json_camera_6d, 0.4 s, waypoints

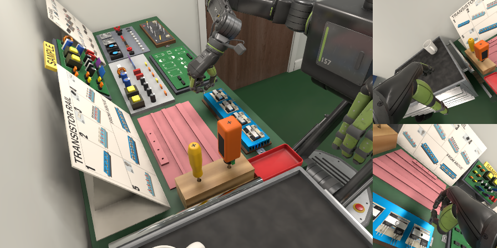R 54 -110 925, 9 73 67, -91 33 -24, 0, tips 18 34 107, 19 53 108, 7 44 67, -9 41 59, -21 40 54. L 273 7 407, 10 73 68, 87 -40 30, 96, tips 15 12 123, 21 -106 124, 4 -106 125, -13 -107 122, -28 -104 102. Base. Camera 1431, -10 -73 -68
{"right": {"position": [0.054, -0.110, 0.925], "rotation": [0.398, 0.593, -0.700, -0.913, 0.331, -0.239], "gripper": 0.000, "thumb": [0.018, 0.034, 0.107], "index": [0.019, 0.053, 0.108], "middle": [0.007, 0.044, 0.067], "ring": [-0.009, 0.041, 0.059], "little": [-0.021, 0.040, 0.054]}, "left": {"position": [0.273, 0.007, 0.407], "rotation": [-0.488, -0.558, 0.671, 0.867, -0.398, 0.300], "gripper": 0.096, "thumb": [0.015, 0.012, 0.123], "index": [0.021, -0.106, 0.124], "middle": [0.004, -0.106, 0.125], "ring": [-0.013, -0.107, 0.122], "little": [-0.028, -0.104, 0.102]}, "base": [0.000, 0.000, 0.000]}

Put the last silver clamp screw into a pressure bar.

{"right": {"position": [0.103, -0.117, 0.959], "rotation": [0.399, 0.594, -0.698, -0.912, 0.338, -0.233], "gripper": 0.000, "thumb": [0.018, 0.036, 0.106], "index": [0.020, 0.049, 0.106], "middle": [0.007, 0.044, 0.067], "ring": [-0.010, 0.041, 0.059], "little": [-0.021, 0.040, 0.054]}, "left": {"position": [0.273, 0.007, 0.407], "rotation": [-0.488, -0.557, 0.672, 0.867, -0.398, 0.300], "gripper": 0.096, "thumb": [0.015, 0.012, 0.123], "index": [0.021, -0.106, 0.124], "middle": [0.004, -0.106, 0.125], "ring": [-0.013, -0.107, 0.122], "little": [-0.028, -0.104, 0.102]}, "base": [0.000, 0.000, 0.000]}
